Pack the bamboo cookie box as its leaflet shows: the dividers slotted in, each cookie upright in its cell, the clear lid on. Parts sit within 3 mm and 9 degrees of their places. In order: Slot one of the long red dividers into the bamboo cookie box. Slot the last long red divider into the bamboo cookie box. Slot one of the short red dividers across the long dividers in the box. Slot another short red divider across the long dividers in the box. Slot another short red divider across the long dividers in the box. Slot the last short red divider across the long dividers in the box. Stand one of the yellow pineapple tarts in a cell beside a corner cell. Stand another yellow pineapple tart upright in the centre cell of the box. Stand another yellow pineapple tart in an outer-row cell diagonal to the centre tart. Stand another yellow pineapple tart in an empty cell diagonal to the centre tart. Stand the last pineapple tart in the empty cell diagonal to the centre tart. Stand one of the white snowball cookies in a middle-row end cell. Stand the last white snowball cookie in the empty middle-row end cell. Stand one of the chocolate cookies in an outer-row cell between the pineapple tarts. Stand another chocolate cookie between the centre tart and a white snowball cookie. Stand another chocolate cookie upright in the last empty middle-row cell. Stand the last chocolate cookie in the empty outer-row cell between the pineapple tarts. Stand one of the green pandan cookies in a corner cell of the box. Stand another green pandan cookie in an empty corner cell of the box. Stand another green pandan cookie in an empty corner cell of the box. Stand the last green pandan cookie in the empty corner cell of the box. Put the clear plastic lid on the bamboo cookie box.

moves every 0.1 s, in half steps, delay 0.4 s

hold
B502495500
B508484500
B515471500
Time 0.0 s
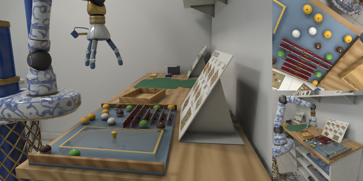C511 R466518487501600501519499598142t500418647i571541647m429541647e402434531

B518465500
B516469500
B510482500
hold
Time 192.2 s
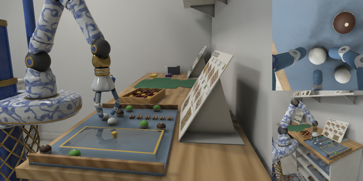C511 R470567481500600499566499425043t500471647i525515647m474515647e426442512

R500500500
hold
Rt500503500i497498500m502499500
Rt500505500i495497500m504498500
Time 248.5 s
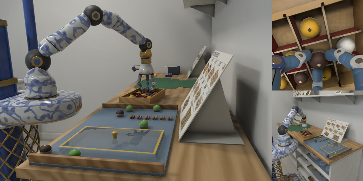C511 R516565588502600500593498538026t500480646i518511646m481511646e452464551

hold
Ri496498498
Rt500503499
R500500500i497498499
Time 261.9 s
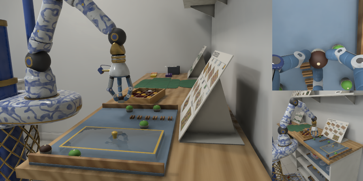C511 R485554504503600500580498560028t500479646i520512646m482511647e422439516

R517500588
R516500590
R516498590
R516498590
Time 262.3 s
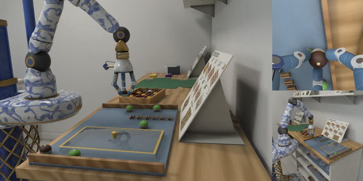C511 R488553523502600499580499560027t500479646i520512646m482511647e424439522

R516498590
R516500590
R516502590
R515502591
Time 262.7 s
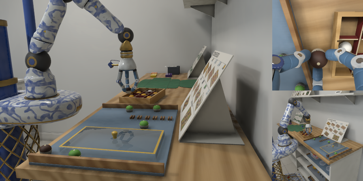C511 R492553542502600499580499560027t500479646i520512646m482511647e428441528

R515500591
R513502584i496497499m505498498
R512508579t500502500i498498500m503499499
R500500497500500500500t500496503i504502503m497502503
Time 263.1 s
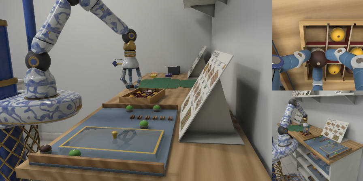C511 R495553561502600500580499560020t500482645i516510645m485508646e433444535

Rt500499503i501500503m499500503
Rt500501502i500500502m500500502
Rt500504501i497498501m503498501
Rt500505500i496498500m504498500
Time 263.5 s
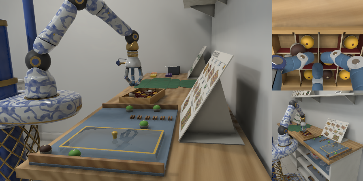C511 R497554573502600499580499560012t500485645i513507644m490506644e436447540

R500498497t500506500i496498500m504498500
Rt500506500i495497500m505497500
Rt500506500i495497500m505497500
Rt500502500i499500500m500500499
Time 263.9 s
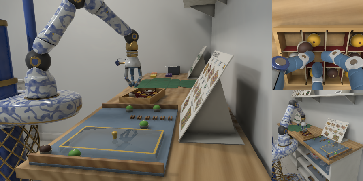C511 R497554570502600499580499560010t500487647i512507647m490505647e435446539

R499500499500498500500t500492499i505503499m493504499
R499500499499496501500t500486499i511506499m488507499
R500500500497492506500t500482499i514508500m484509500
R500500500496490507500t500488500
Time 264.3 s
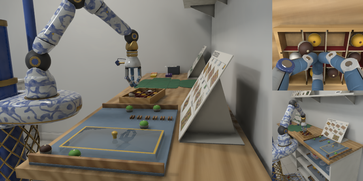C511 R497553570502600499580499560001t500492648i508505647m493504648e435446539

R501502499493484510500
R500502500492480512500i503502500
R501504501491478513500
R500504500491478513500
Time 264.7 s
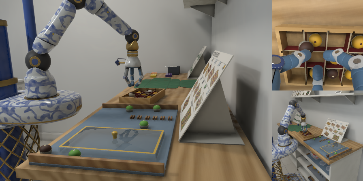C511 R496554569499600498577502564032t500475646i520512647m479512646e437447539

R500504500488476513500
R500504500486476512500
R500504500486476512500
R500504500488476511500
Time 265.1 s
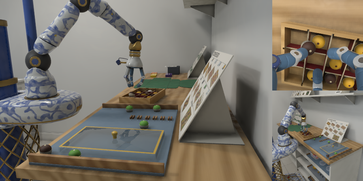C511 R496554569491599491565513575038t500473647i523514647m476514647e441451540

R500504500488474511500
R499504501486474512500
R500504500485476511500
R499504501485476508500
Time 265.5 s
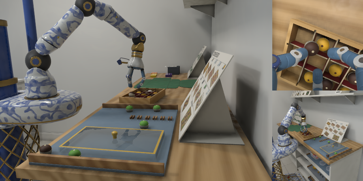C511 R496555569485597480549525583038t500473647i523514647m476514647e445455544

R497504500485476508500
R499504501486478506500
R500508497488482505500
R497514494490484505500
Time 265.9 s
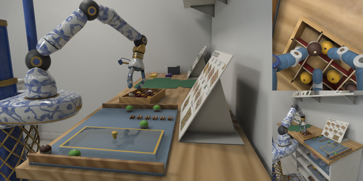C511 R495556568482593467531537588038t500473647i523514647m476514647e448459548

R497518492494490503500
R497516492
R497510494
R497504497
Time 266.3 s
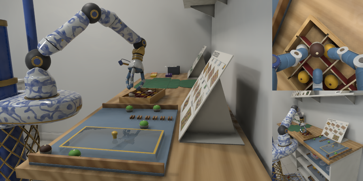C511 R495558568484589457517546587038t500473647i523514647m476514647e449462552

hold
hold
hold
R501500499
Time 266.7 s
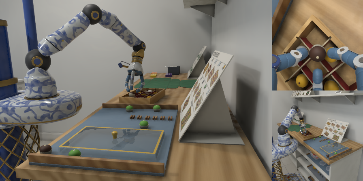C511 R494560566484588456515546587038t500473647i523514647m476514647e450463552

R503504497
R501506496
R500508497
R498510496
R497510494
R498510493
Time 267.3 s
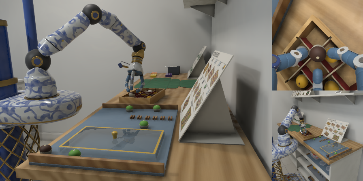C511 R495561566484588456515546587038t500473647i523514647m476514647e450463552

R498508493
R498506496
R497504497
R497504497
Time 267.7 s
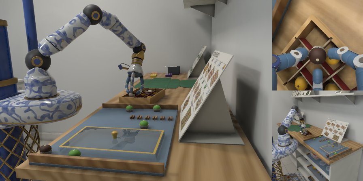C511 R494563565484588456515546587038t500473647i523514647m476514647e451463552

R500504497
hold
hold
hold
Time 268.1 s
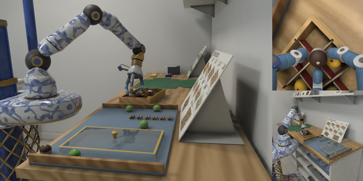C511 R494564564484588456515546587038t500473647i523514647m476514647e451463552

Rt500504500i497498500m503498500
R499500501t500505500i496497500m504498500
Rt500505500m504498500
Rt500505500i496497500m504497500
Rt500503499i496498499m504498499
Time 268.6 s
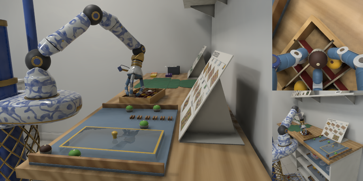C511 R494565564484588456515546587037t500474647i523513647m477513647e451464552

Rt500506497i492496496m508496496
Rt500506497i491495496m509496496
Rm509497496
hold
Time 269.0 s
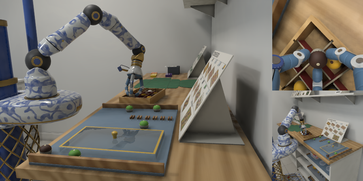C511 R494565564484588456515546587031t500478647i521512647m479511647e451464552

Ri492494496m507498497
hold
hold
Ri493494497m506499498
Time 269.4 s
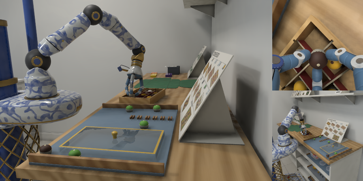C511 R494565564484588456515546587028t500478646i520512647m481510646e451464552

Rt500503499i495495498m504500499
hold
hold
R500494500i494496497
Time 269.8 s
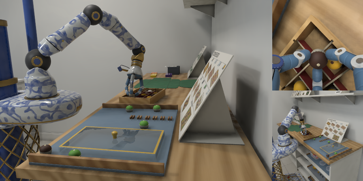C511 R494565564484588456515546587028t500478646i520512646m481511646e451464552

R500486500
R506476500501502499500
R508472500506504497500
R514474499512506495500
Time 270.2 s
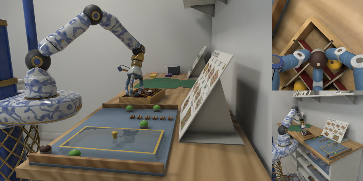C511 R494564564484588456515546587029t500478646i521511647m481511646e451463552

R517480496517506493500
R518488495522510490500
R518494495525512487500
R517498496526512486500
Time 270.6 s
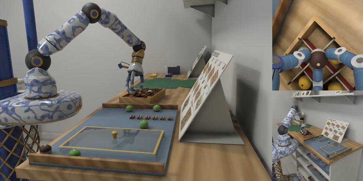C511 R495559564485590460519542589029t500478646i521511647m481511646e449460549

R520498496528512487500
R518496495528512487500t500505498i492495497
R517498496526510486500i491494496m505498498
R515508498521508486500t500506498m506498498
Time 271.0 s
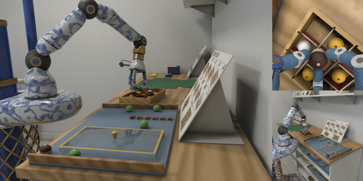C511 R500558564490597477528525593029t500478646i521511646m481511646e447456542

R513520498518508489500
R508528497t500503498i493496497m503499499
R503528497506502497500t500504498i493495497
R501524499t500503498m502499499
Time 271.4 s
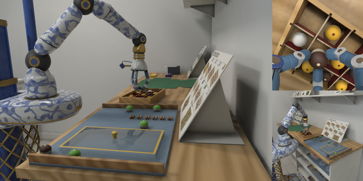C511 R504558564499600495537505593028t500478646i521511646m481511646e444453535

R501516499
hold
hold
hold
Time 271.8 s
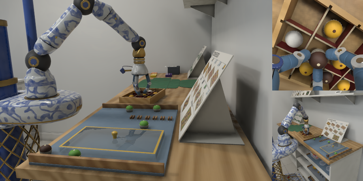C511 R505564564501600500539500592029t500478646i520511646m481511646e446454534

R500502503t500503500i495497498m502500500
R500504503t500502500i496497498m501501500
R500504503
R499504501t500503499
Rm501499500
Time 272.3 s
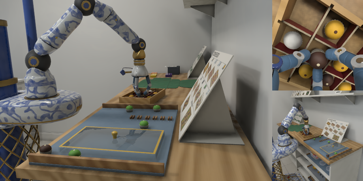C511 R505565564502600500539499592029t500478646i520511646m481511646e446454534

hold
hold
R500500500t500501499i498498499m501499499
Rt500501500i500500501m500500499
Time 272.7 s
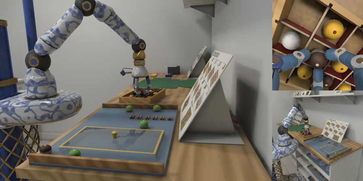C511 R505566565502600500539499592029t500478647i520511646m480512646e447455534

Rt500499500i501501500m499501500
Rt500498500i502501500m498501500
hold
Ri501500500
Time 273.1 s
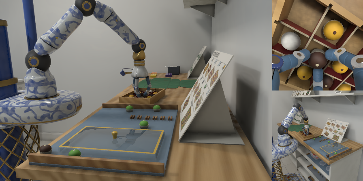C511 R505566565502600500539499592030t500477646i520511646m480512647e447455534

Rt500499500
hold
hold
Rt500504500i496498500m504497500
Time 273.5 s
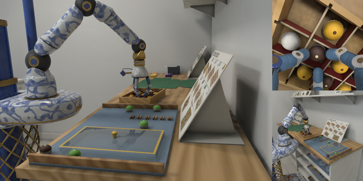C511 R505566565502600500539499592033t500476646i521512646m479513646e447455534

R499500499i492495500m508495500
Rt500505500i496498500m504497500
Rt500504500i496498500m504497500
Rt500504500i497499500m503498500
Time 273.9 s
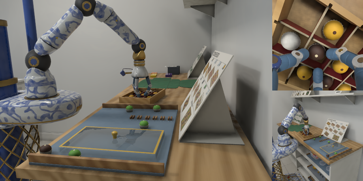C511 R505566565502600500539499592032t500476646i521512646m479513646e447455534

Rt500501500i499499500m502499500
Rt500504498i494496497m506497497
Rt500501500i499499500m501499500
R499500499t500503499i496498498m504497498
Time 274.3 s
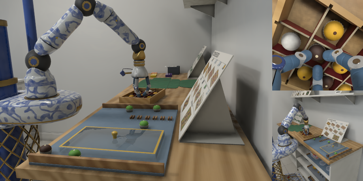C511 R505566564502600500539499592019t500482646i515509646m485509647e447455534

R496500499t500504499i495497498m505497498
R494500497t500505498i494497497m507496497
R493500496i496498498m504498498
hold
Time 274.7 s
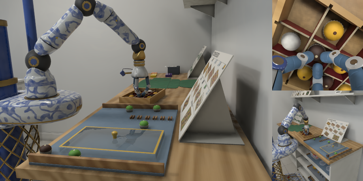C511 R505566564502600500539499592013t500484646i512507645m488507646e446455534

Rt500496503i506503504m493504504
Rm493504504
Ri506504504
Ri505503503
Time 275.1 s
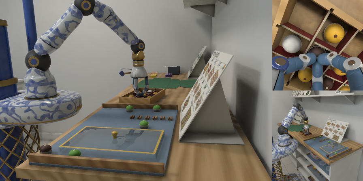C511 R504566564502600500539499592002t500489644i507504643m493504643e446454534

Ri505503502m500501500
Ri503502501
Ri500500499
R500500500
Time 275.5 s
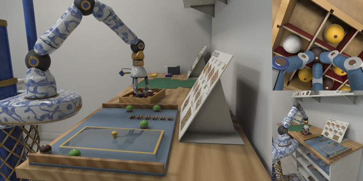C511 R504566564502600500539499592013t500485647i512507646m486507647e446454534

R500502500
Rt500499499
R500502500
R500502500
hold
Rt500500501
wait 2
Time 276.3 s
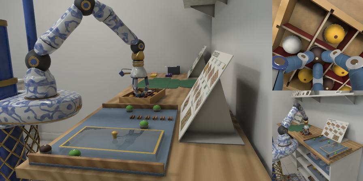C511 R504566564502600500539499592015t500484646i514508646m487508647e446454534

R503500500
R504500501
R506502503
R504502504
R504502504
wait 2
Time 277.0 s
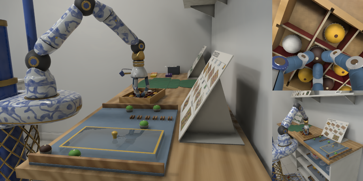C511 R504566564502600500539499592015t500485647i514508646m487508647e446455534

hold
R501496501
R501492501
R500486500
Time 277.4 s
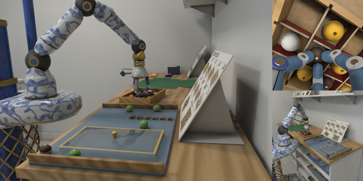C511 R505566565502600500539500592015t500485647i514508646m487508647e447455534

R499480499
R500478497
R501478499
R500484500
R500488500
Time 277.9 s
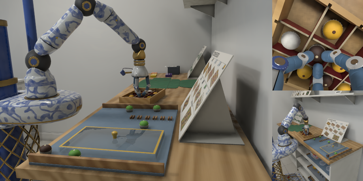C511 R505564565502600500539499592015t500484647i514508646m487508647e446454534

R500494500
hold
hold
R497496492t500495500i504503500m495503500
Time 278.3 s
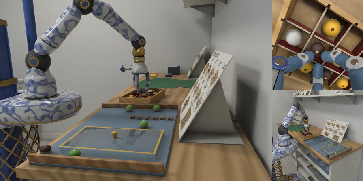C511 R505561565502600500539499592015t500484647i514508646m487508647e444453534

R492490482t500489500i509505500m490505500
R486480471t500487500i511506500m488506500
R480476460
R473472443500502500500
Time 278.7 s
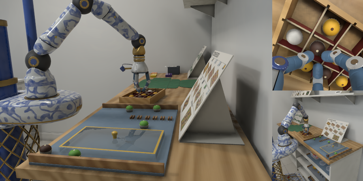C511 R505560564502600500539499592017t500483647i514508646m486508647e444452533

R468472431500504500500
R465478420500508500500
R462488414500512503500
R462494411500514503500
